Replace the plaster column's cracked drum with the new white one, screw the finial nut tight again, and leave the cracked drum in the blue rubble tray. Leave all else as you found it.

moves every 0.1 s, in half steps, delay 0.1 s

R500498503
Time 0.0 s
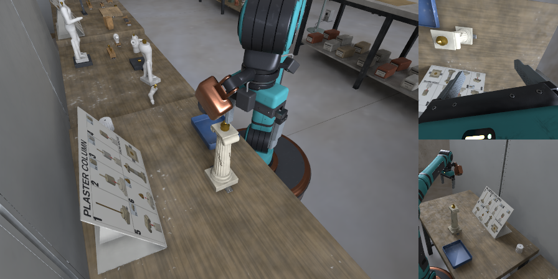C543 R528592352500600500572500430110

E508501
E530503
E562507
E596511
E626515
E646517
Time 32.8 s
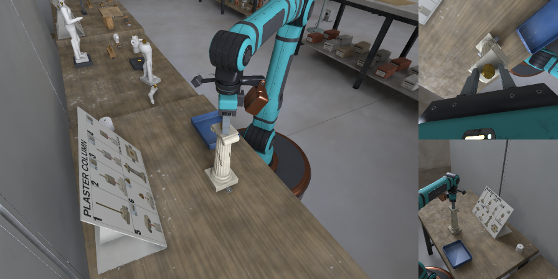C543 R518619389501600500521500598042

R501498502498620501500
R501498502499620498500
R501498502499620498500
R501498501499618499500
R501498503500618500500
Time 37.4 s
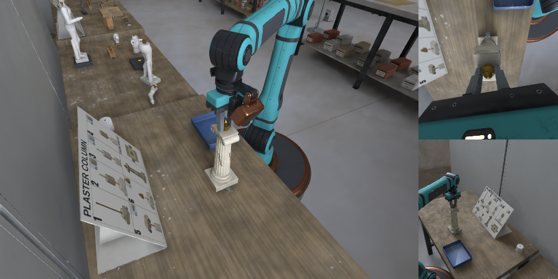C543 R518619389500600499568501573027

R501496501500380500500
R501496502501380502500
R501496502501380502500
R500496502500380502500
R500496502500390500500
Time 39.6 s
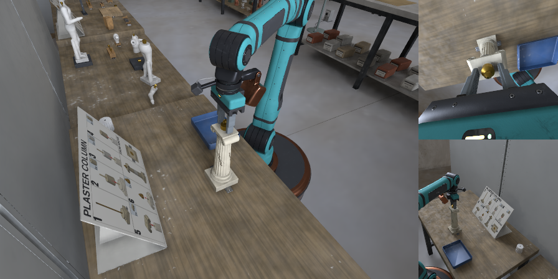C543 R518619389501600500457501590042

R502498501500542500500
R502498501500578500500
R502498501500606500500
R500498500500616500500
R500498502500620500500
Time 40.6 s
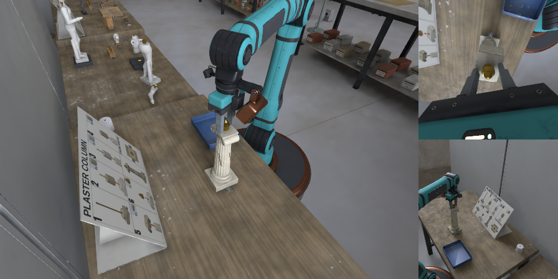C543 R518619389500600499575501566042

R502498501500618500500
R502498501500618500500
R502498501500618500500
R502498502500618500500
R502498502500620500500
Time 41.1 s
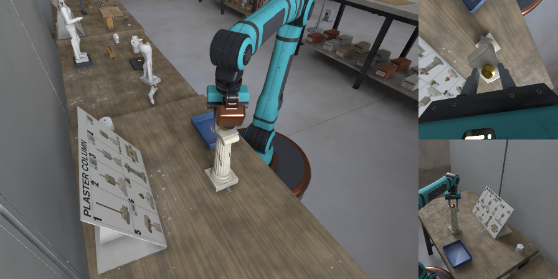C543 R518619389500600499599500486042

R500498502500620500500
R501498502500620500500
R501498502500614500500
R501498501500584500500
hold
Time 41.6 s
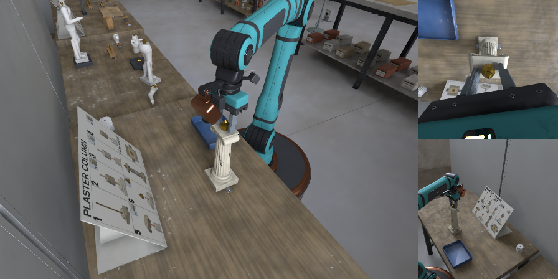C543 R518619389499600499554500416042

hold
hold
hold
R501498503500500500495
hold
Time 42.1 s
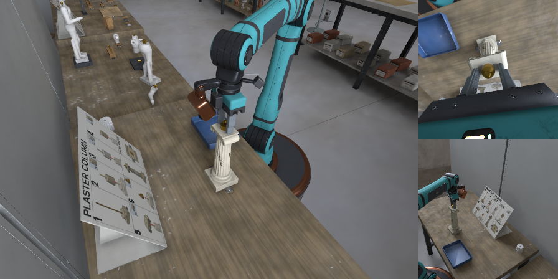C543 R518619389499600499543500410037

R501498503500500500495
hold
R502498501500500500495
hold
R501498503500500500495
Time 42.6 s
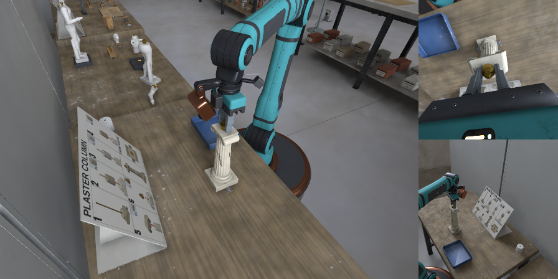C543 R518619389499600500543500410028

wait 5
R502498501
hold
hold
R502498501500482500500
R502498501500446500500
R502498501499410502500
R502498501499388502500
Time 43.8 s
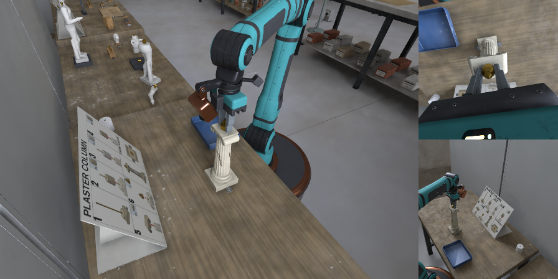C543 R518619389499600499564500423027

R502498501499382502500
R501498502500380500500
R501498502500380500500
R501498502500380500500
R500498502500380500500
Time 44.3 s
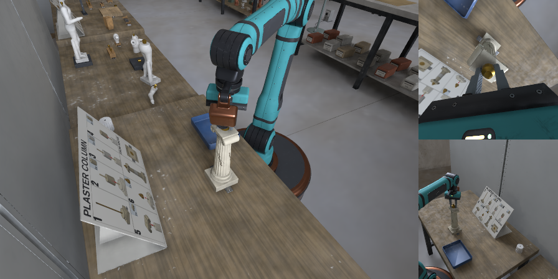C543 R518619389500600499600500498027

R500498502500380500500
R502498502500380502500
R501498503499380502500
R502498501499380502500
R502496501500380500500
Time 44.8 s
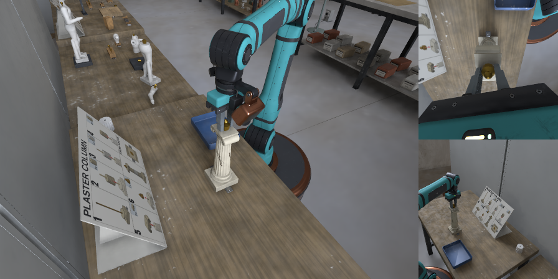C543 R518619389501600499566501576027

R501496502500380500500
R501496502501380502500
R501496502501380502500
R500496502500380502500
R500496502500398500500
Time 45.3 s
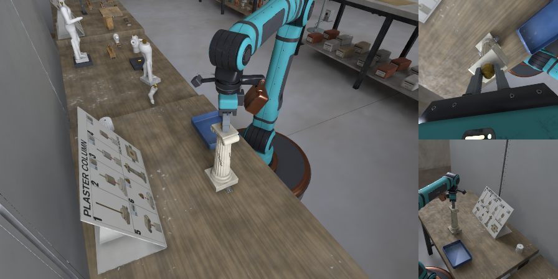C543 R518619389501600500484500599027

R500496502500434500500
hold
hold
hold
hold
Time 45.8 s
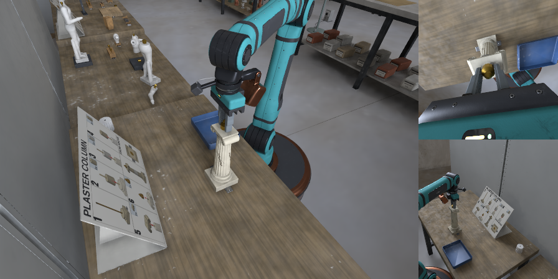C543 R518619389501600500457500590027

hold
R501494503
hold
hold
R501498503500500500515
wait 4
R502498501500520500500
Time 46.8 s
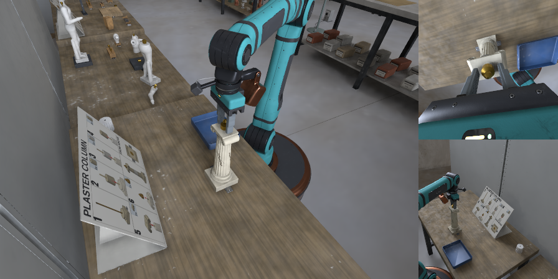C543 R518619389501600500457500590042

R502498501500558500500
R502498501500592500500
R502498501500612500500
R502498500500618500500
R502498502498618500500
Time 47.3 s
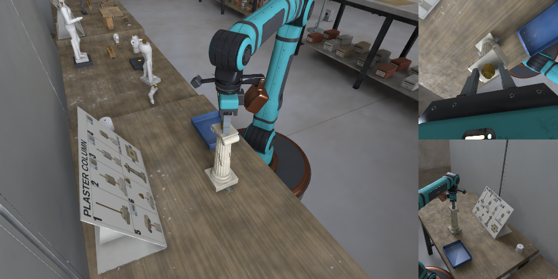C543 R518619389501600500514500599042

R500498502498618500500
R501498502499618498500
R500498500499620498500
R500498500500620500500
R501498501500618500500
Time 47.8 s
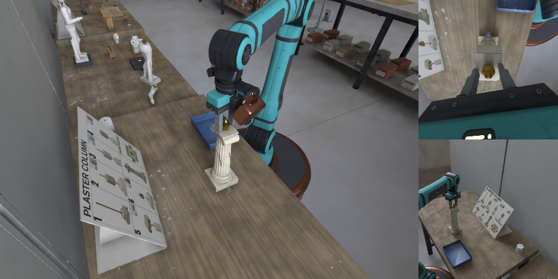C543 R517619389501600499585500553042

R502498504500618500500
R501498503500618500500
R502498502500618500500
R502498500500618500500
R502498502498618500500
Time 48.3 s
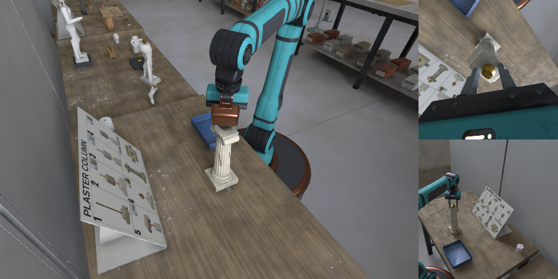C543 R518619389500600499596500471042

R501498502498620501500
R499498503500620500500
R501498502500604500500
R501498501500568500500
R502498501500532500500
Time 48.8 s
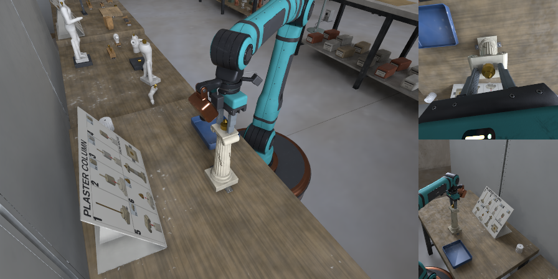C543 R517619389499600499547499412042

hold
hold
hold
R502498501500500500495
hold
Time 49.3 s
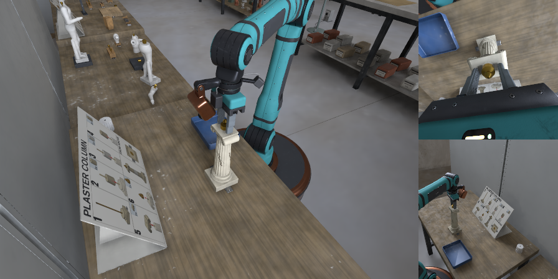C543 R517619389499600499543499410037

R502498501500500500495
hold
R501498503500500500495
hold
R502498501500500500495
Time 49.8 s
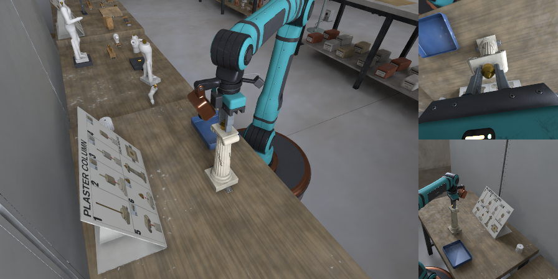C543 R517619389499600499543500410028

hold
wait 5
R502498501499486502500
R502498501499450502500
R502498501499414502500
R502498501500390500500
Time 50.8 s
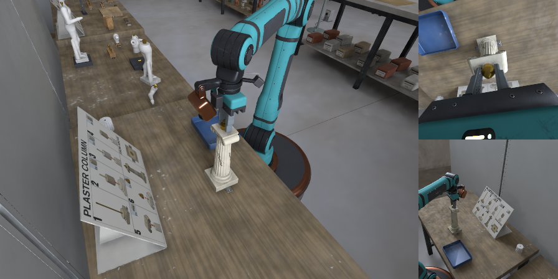C543 R517619389499600499556500417027

R502498501500382500500
R501498501500380500500
R501498502500380500500
R501498502500380500500
R500498502500380500500
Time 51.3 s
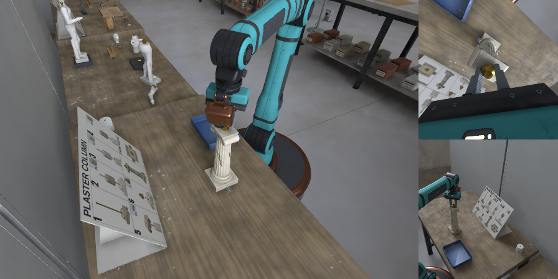C543 R518619389500600498599500488027

R502498502500380502500
R502498502500380502500
R501498503499380502500
R502496501500380500500
R502496501500380500500
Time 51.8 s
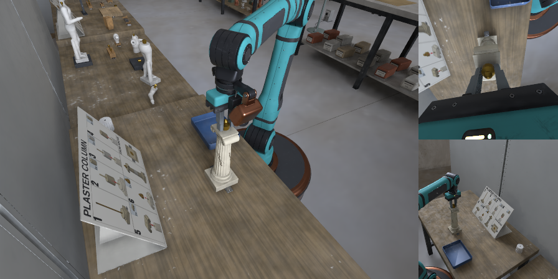C543 R518619389501600499573500568027

R501496501500380500500
R501496502498380501500
R501496502500380500500
R500496502500380502500
R500496502500394502500
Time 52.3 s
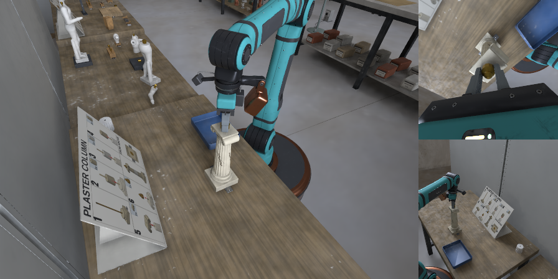C543 R518619389502600500495500600027

R500496502500430502500
R501498503500466500500
hold
hold
hold
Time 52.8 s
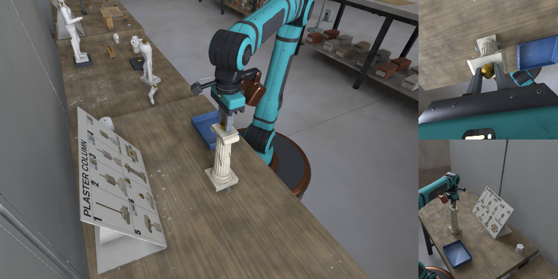C543 R518619389501600500457500590027

R501496503
hold
hold
R501498503500500500515
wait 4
R502498501500512500500
R502498501500546500500
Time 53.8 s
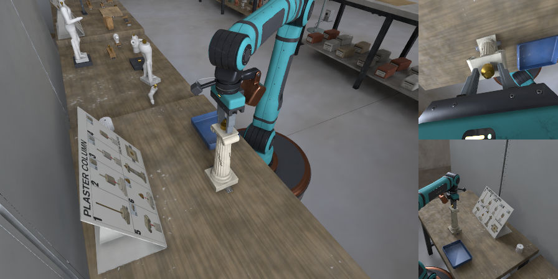C543 R518619389501600500457500590042

R502498501500582500500
R502498501500608500500
R500498500500616500500
R500498500500618500500
R500498502498618500500
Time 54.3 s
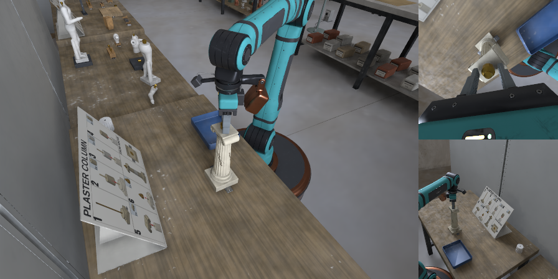C543 R518619389501600500518500598042

R501498502498618501500
R502498504497618499500
R501498502499620498500
R501498501499620499500
R502498501500620500500
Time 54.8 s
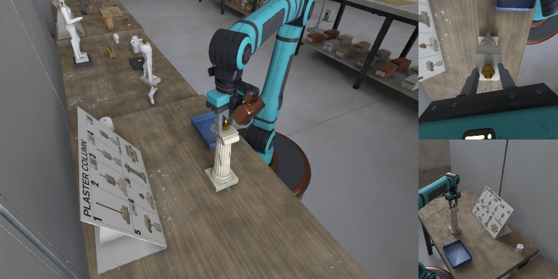C543 R518619389501600498586500550042

R502498501500618500500
R502498501500618500500
R500498500500618500500
R500496502500618500500
R500496502500618500500
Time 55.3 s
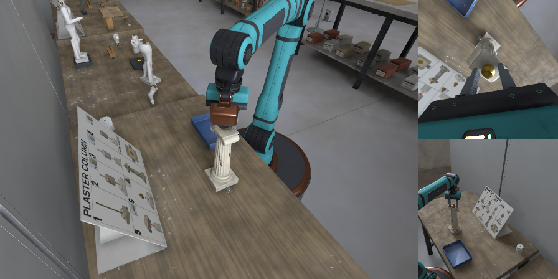C543 R518619389500600498594500467042

R501498502500618500500
R501498502500612500500
R501498501500580500500
R502498501500544500500
hold
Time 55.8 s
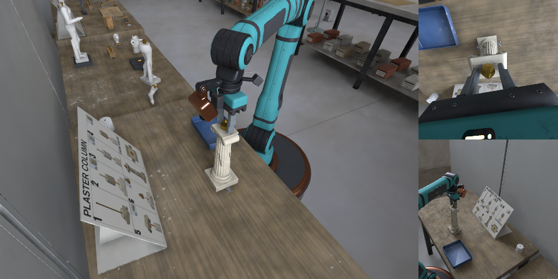C543 R517618389499600499546500411042

hold
hold
hold
R501498503500500500495
hold
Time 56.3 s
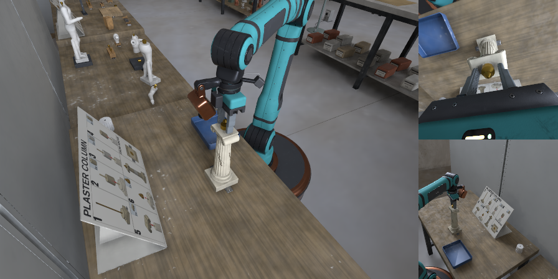C543 R517618389499600499543500410037

R501498503500500500495
hold
R502498501500500500495
hold
R502498501500500500495
